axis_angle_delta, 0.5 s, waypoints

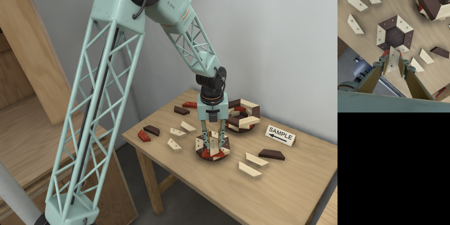R 682 25 140, 1 -1 -100, 63 -78 2, 37. Base. Camera 44 -459 927, 52 62 -60, 70 -71 -13

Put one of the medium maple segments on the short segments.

position: -0.9 7.7 -1.4; rotation: 0.03 0.02 1.00 29.9; gripper: 2.8
base: 0.0 0.0 0.0
